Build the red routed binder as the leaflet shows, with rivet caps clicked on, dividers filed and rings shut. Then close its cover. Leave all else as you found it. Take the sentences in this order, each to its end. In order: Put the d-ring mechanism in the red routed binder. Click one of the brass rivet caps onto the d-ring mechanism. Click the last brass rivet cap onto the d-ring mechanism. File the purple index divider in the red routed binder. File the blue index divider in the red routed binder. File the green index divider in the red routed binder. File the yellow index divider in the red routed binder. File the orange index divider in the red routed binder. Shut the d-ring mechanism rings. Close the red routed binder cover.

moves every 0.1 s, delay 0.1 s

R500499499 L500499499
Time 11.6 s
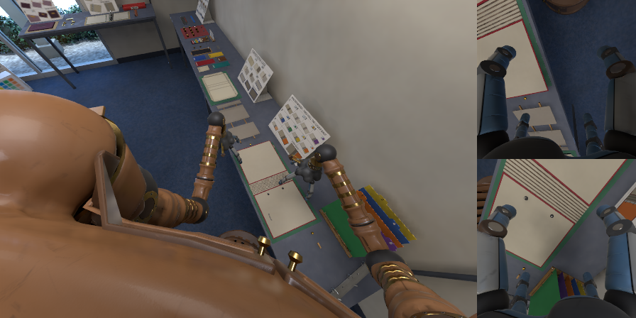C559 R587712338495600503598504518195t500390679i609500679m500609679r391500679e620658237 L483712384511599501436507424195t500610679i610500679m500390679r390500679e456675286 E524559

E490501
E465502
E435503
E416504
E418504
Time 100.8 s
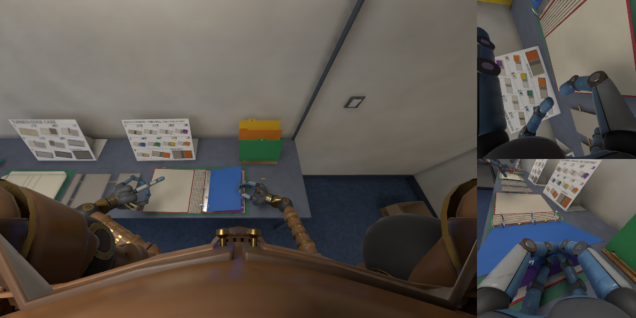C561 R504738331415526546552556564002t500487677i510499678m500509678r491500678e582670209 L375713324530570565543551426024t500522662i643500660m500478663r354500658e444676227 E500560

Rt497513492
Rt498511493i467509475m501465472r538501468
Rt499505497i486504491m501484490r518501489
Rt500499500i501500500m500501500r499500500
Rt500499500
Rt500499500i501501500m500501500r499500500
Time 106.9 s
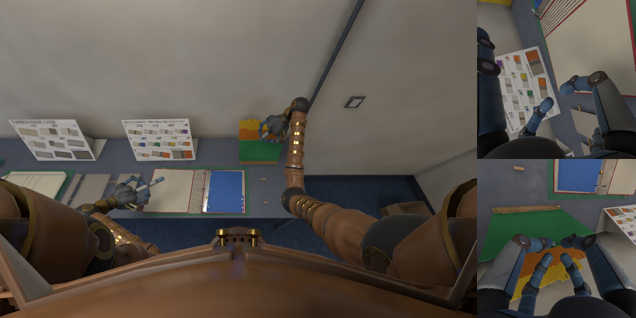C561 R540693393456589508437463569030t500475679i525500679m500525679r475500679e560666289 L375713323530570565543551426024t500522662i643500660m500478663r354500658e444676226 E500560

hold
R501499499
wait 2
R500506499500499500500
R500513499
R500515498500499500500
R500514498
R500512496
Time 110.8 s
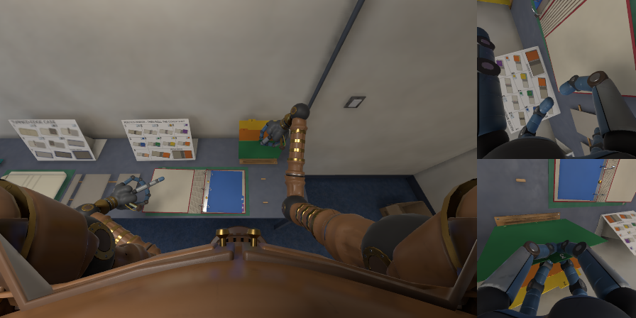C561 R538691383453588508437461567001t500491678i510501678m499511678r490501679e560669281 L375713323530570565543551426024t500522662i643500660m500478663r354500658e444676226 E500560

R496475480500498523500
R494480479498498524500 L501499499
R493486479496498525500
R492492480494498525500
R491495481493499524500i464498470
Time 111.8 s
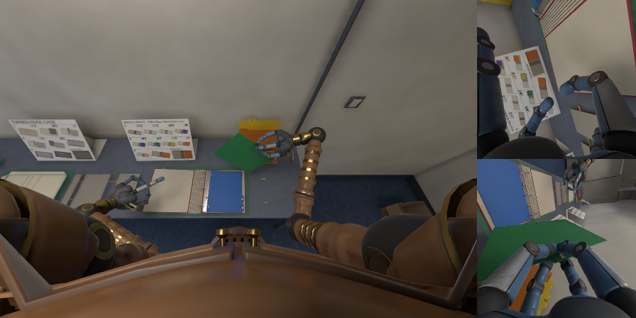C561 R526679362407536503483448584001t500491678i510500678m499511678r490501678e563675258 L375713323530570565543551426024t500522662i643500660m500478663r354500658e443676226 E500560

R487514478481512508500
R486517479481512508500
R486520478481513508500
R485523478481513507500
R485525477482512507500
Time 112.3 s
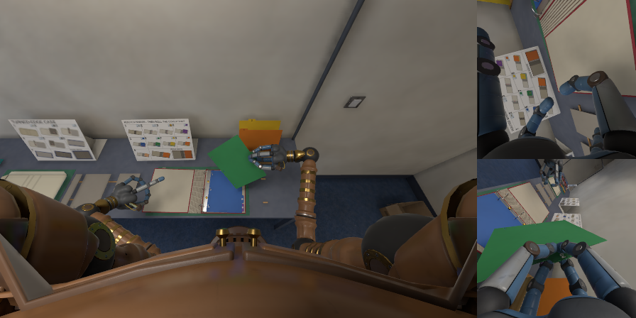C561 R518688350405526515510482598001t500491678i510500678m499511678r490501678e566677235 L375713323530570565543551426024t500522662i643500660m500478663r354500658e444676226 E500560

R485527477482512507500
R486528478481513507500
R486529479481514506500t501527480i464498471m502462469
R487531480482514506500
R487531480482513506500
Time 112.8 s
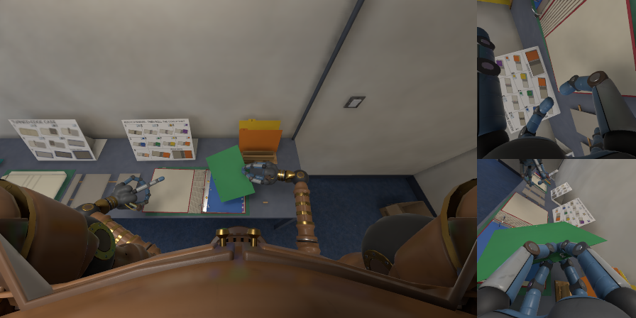C561 R509704340407523530534520592000t500491678i510500678m499511678r490501678e568673214 L375713324530570565543551426024t500522662i643500660m500478663r354500658e444676227 E500560

R489531482482513506500
R490531484482513506500
R492530487484512505500
R494528491487510504500t501528479
R498522495492506502500
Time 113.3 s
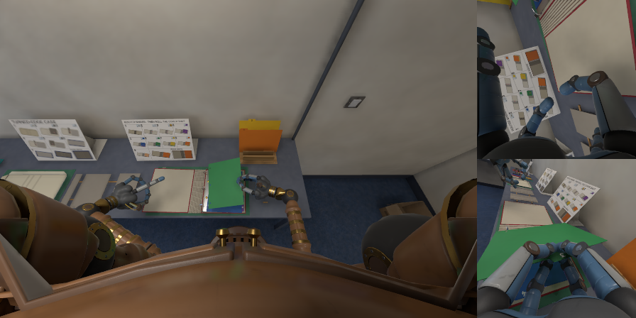C561 R504721333413525543549552570000t500491678i510500678m500511678r490501678e566670203 L375713324530570565543551426024t500522662i643500660m500478663r354500658e444676227 E500560

R501517498
R501509499
hold
R501500499
Rt501528479i465498472m502462469r538498469
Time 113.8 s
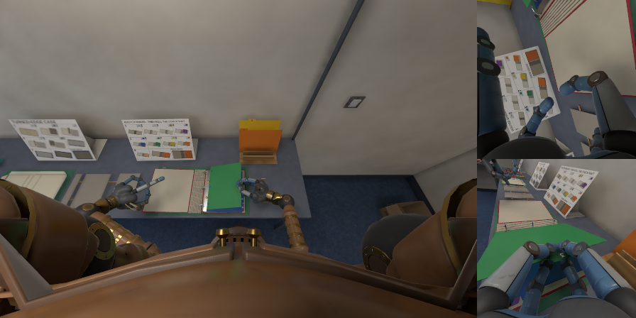C561 R503727332414526545551556565000t500491678i510500678m500511678r490501678e565670204 L375713324530570565543551426024t500522662i643500660m500478663r354500658e444676227 E500560

Rt501528479
R499501498t501528479
R498502497499500500500t501528479
R498503497498500500500t501528479
R498504497t501528479
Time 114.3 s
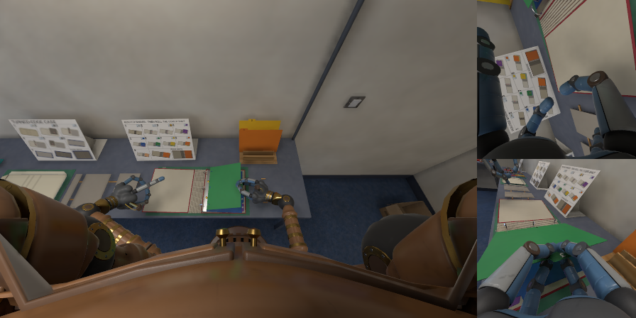C561 R502728331415527545551556565000t500491678i510500678m500511678r490501678e565670204 L375713324530570565543551426024t500522662i643500660m500478663r354500658e444676227 E500560

R499505498t502528479
R501505499500501501500t502528479
R502505499t502528479
R501505499500500501500t502528479
R501506499t502528478
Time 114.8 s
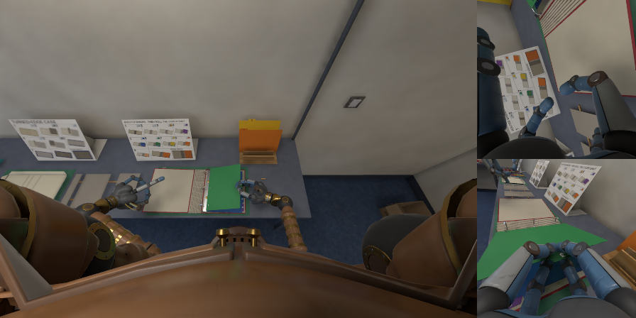C561 R502731331415527545551557564000t500491678i510500678m500511678r490501678e565670205 L375713324530570565543551426024t500522662i643500660m500478663r354500658e444676227 E500560

R502507499500500502500t502528478
R502508499500500503500t502528478
R502510499500500503500t502528479
R502510499500500503500t502528479r538497470
R502509499500500503500t502528479i465498473
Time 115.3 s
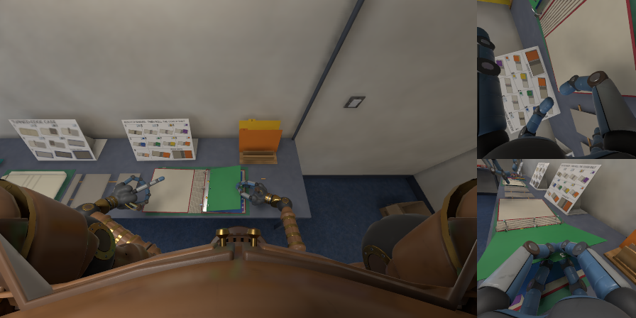C561 R503736331414523545549559564000t500491678i510500678m500511678r490501678e564672208 L375713324530570565543551426024t500522662i643500660m500478663r354500658e444676227 E500560

R502505499t502528479
Rt502528479
Rt502529479
Rt502529479
Rt501522485i473499481m502470479r530498479
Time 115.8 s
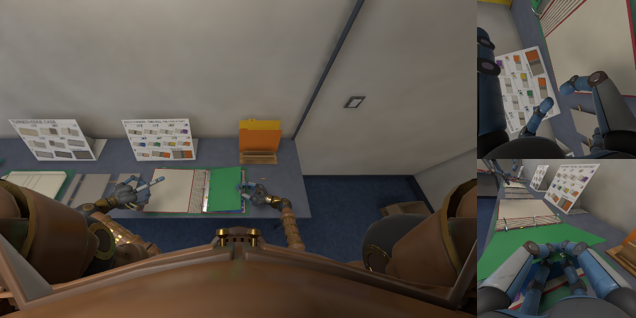C561 R503738331413521545548560564000t500491678i510500678m500511678r490501678e564672209 L375713324530570565543551426024t500522662i643500660m500478663r354500658e444676227 E500560

Rt500508495i490499494m501489494r511499494
Rt500499500i501500500m500501500r499500500
hold
Rt500499499i501501499m500501499r499500499
Rt500499499i501500499m500501499r499500499
Rt500496499i505500499m501503499r495499499
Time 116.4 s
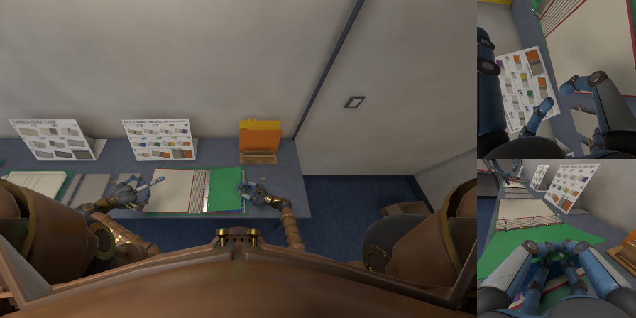C561 R503738331413521545548561564007t500487678i513500679m499514679r487501679e564672209 L375713324530570565543551426024t500522662i643500660m500478663r354500658e444676227 E500560

Rt500496500i505500500m501503500r495499500
Rr495499500
Rt500498501m501502501r498499501
R501500499500500499500t500496500i503500500m501504500r497500500
R501504499497500495500t500492500i507500500m501509500r494500500
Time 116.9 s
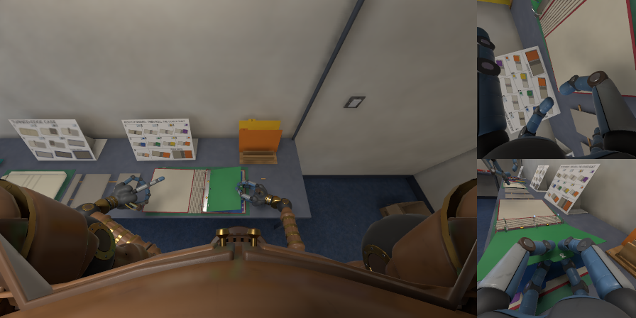C561 R503738331413522545548560564016t500482679i518500679m500518679r481500679e564672209 L375713324530570565543551426024t500522662i643500660m500478663r354500658e444676227 E500560

R502508500494500490500t500497500i503500500m501505500r498500500
R503509499494500487500t500494500i507500500m500510500r494500500
R505508499494500487500t500497500i504500500m500505500
R508506497496500491500t500491500i509500500m500509500r491500500
R513503496498500496500i508500500r492500500
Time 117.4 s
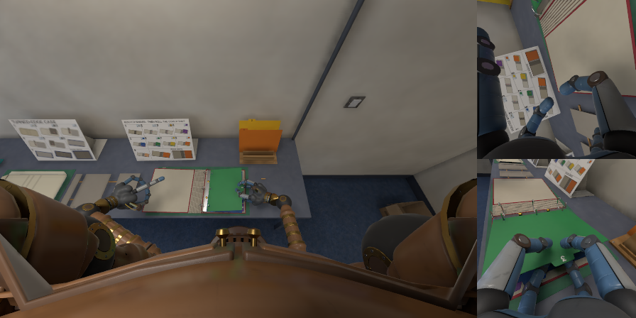C561 R505744330420543541560556558035t500474678i526500678m500528678r474500678e566671206 L375713324530570565543551426024t500522662i643500660m500478663r354500658e444676227 E500560

R515500495m500504500
R516497495
R516492495
R515486495t500499500
R515481495m500499500
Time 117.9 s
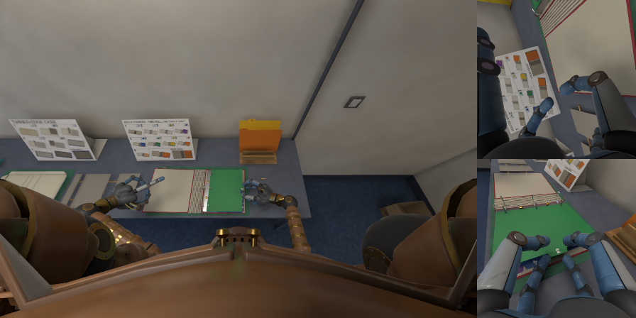C561 R514740328420544541560556557044t500469679i532500678m500532679r468500679e567670203 L375713324530570565543551426024t500522662i643500660m500478663r354500658e443676227 E500560

R514478497501499499500
R509476504505495496500
R505476512509492492500t500501500i499500500r501500500
R504476518510490490500t500503499i496500499m500495498r505500498
R505476521510489490500t500501500i499500500m500499500r501500500
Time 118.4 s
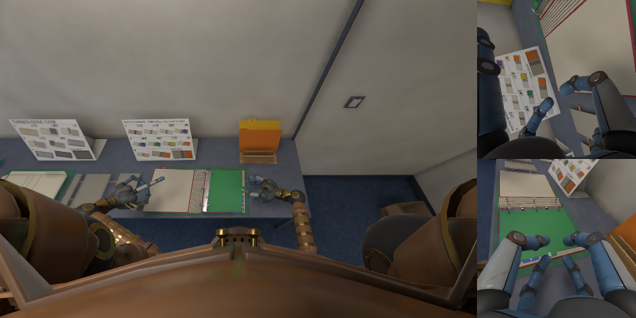C560 R518728332421549538559542569042t500469678i531500678m500531678r469500678e569670204 L375713324530570565543551426024t500522662i643500660m500478663r354500658e443676227 E500560

R506476524511490490500t500504499i495500498m500494498r506500498
R506477526511490490500t500499501i502500501m500502501r498500501
R506478527510490490500t500502499i497500499m500497499r503500499
R507478528510490490500t500498501i502500502m500503502r498500502
R506477530511489490500m500502501r498500501
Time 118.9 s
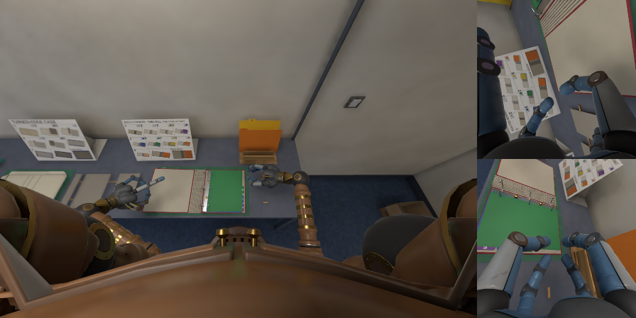C561 R522716347425557533549515586038t500471678i528500678m500528678r472500678e569674219 L375713324530570565543551426024t500522662i643500660m500478663r354500658e443676227 E500560

R507477532511490489500i502500501
R507477533511490489500t500500501r500499500
R507477533510490490500
R506477533510490490500t500501500
R507478533511490489500
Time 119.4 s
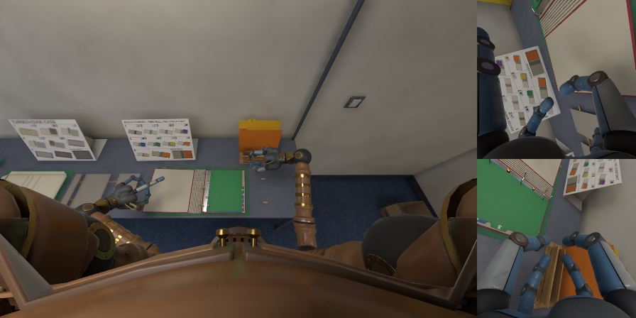C561 R526703365430564531531488594041t500470679i530500679m500530679r470500679e565677241 L375713324530570565543551426024t500522662i643500660m500478663r354500658e444676226 E500560

R507479532511491489500i499500500m500499500
R508480532511491490500
R508480533511490490500
R508479534510490489500t500501500
R507480535510491489500i499500500m500499500r501500500
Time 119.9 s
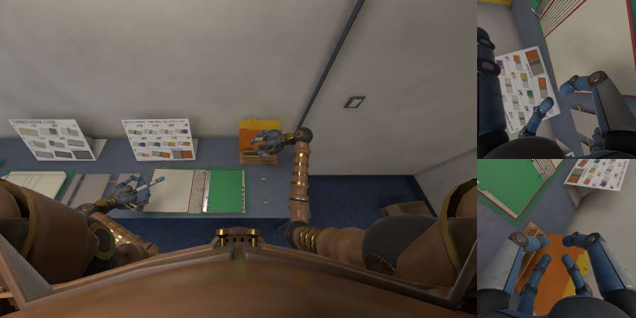C561 R530693384438571533507464593040t500471679i530500679m500530679r470500679e560675263 L375713323530570565543551426024t500522662i643500660m500478663r354500658e444676226 E500560

R507482534511491490500
R507483532511490490500
R508484532511490489500t500501500
R508486532512491489500m500499500
R507489531512491490500
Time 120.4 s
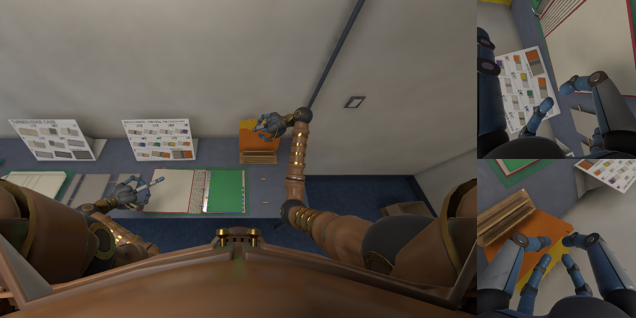C561 R534684404446575537481446582037t500472679i529500679m500529679r471500679e558669281 L375713323530570565543551426024t500522662i643500660m500478663r354500658e444676226 E500560

R506491531511491490500
R507492530511491490500
R506496527512491490500i499500500r501500500
R506499525512491490500
R505503522512491490500e498494511
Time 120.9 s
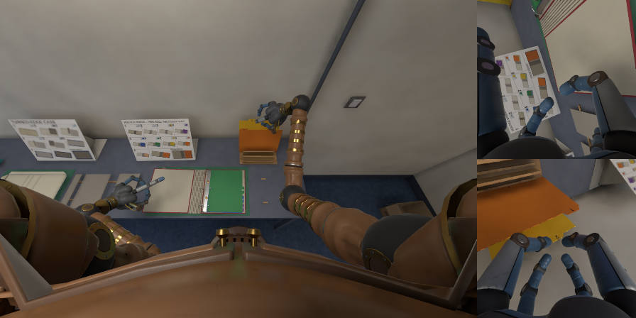C561 R537682420453577543456437563036t500472679i528500679m500528679r472500679e558664293 L375713323530570565543551426024t500522662i643500660m500478663r354500658e444676226 E500560

R504507519512491490500
R503512515512491491500
R502516511511492492500
R502519506507495495500
R502519501
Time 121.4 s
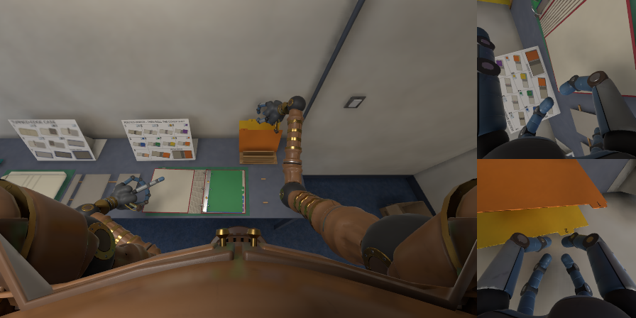C561 R539689429457575550437435542036t500472679i528500679m500528679r472500679e558664294 L375713323530570565543551426024t500522662i643500660m500478663r354500658e444676226 E500560

R502512498
R501503498
hold
hold
R500507501500500500500
R500514502500499499500
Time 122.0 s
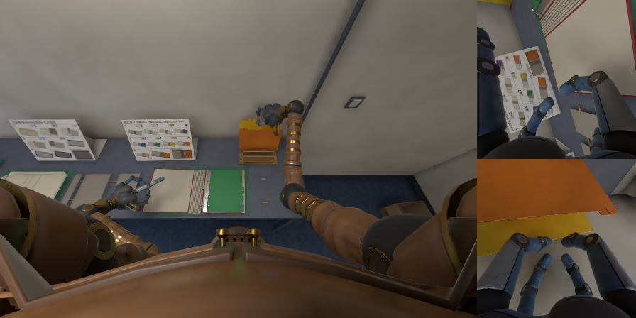C561 R539692430457575551437435542036t500472679i528500679m500528679r472500679e559664293 L375713323530570565543551426024t500522662i643500660m500478663r354500658e444676226 E500560

R501516502500498499500
R502515502
R502514501
R501512498
R500510497
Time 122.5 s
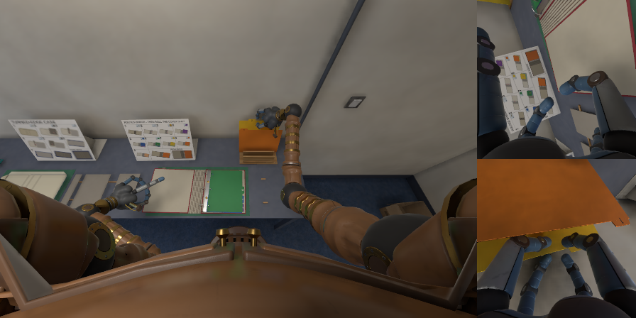C561 R539701431457575550435436541036t500472679i528500679m500528679r472500679e559664293 L375713323530570565543551426024t500522662i643500660m500478663r354500658e444676225 E500560

R500509497499500500500t500501500
R500505496493499500500i499500500m500499500r501500500
R500500496486500500500m501500500
R500496495483500500500t500505498i494500497m501493497r506500497
R501495494482500499500t500509496i487500494m500487494r513500494
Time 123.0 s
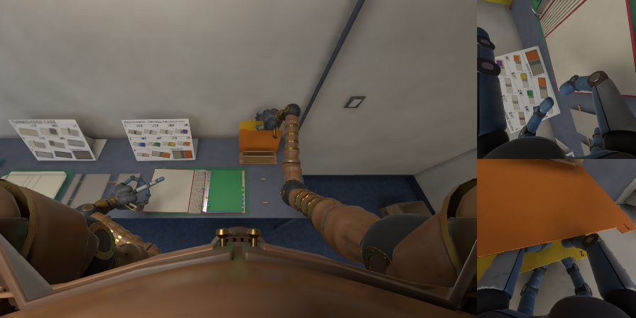C561 R539705429456581539436442550035t500473679i527500679m500528679r473500679e559660300 L375713323530570565543551426024t500522662i643500660m500478663r354500658e444676226 E500560

R502495493482500499500t500513494i482500491m500481491r518500491
R502495493482500500500t500498501i503500502m500503502r497500502
R501495493482500500500t500498501i503500502m500503502r497500502
R501495493483500499500t500491504i511500506m500512506r489500506
R501497495490499499500t500496502i506500503m500505503
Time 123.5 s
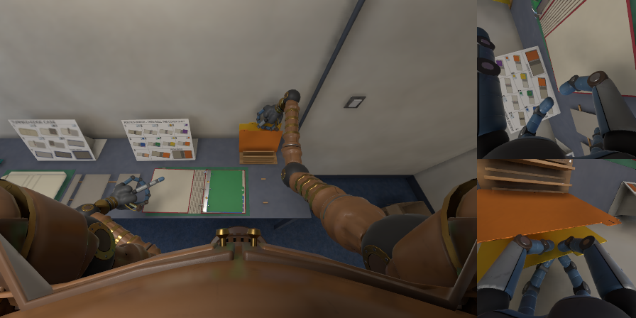C561 R539703425457590510436462566023t500479677i520500676m500521676r480500676e560648315 L375713323530570565543551426024t500522662i643500660m500478663r354500658e444676225 E500560

hold
R501498498499500500500
Rt500502500i499500501m500498500r501500501
Rt500505500i496500501m500495500r504500501
R500500499m500495500
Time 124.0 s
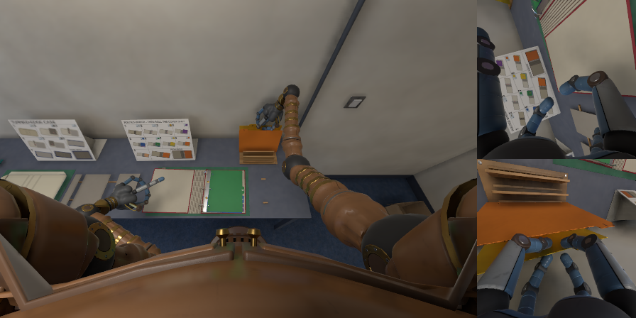C561 R539703424457590504435466568029t500476679i525500679m500525679r476500679e560647317 L375713323530570565543551426024t500522662i643500660m500478663r354500658e444676225 E500560

Rt500505500i494500500m500495500r506500500
Rt500505500i494500499m500494499r506500499
Rt500505500i494500499m500494499r506500499
Rt500505500i494500500m500495500r506500500
Rt500505500i495500500m500496500r505500500
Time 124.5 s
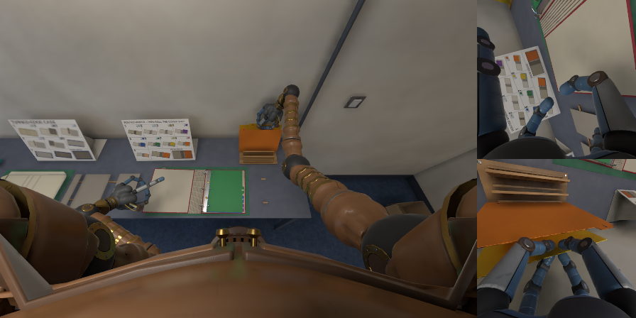C561 R539703424457590504435466568013t500484679i517500679m500516678r484500679e560647317 L375713323530570565543551426024t500522662i643500660m500478663r354500658e444676225 E500560

Rt500505500i495500500m500496500r505500500
Rt500505500i494500500m500495500r506500500
Rt500499500i494500500m500495500r501500500
Rt500506497i491500495m500492496r509500495
Rt500517489i477500483m500477484r524500483
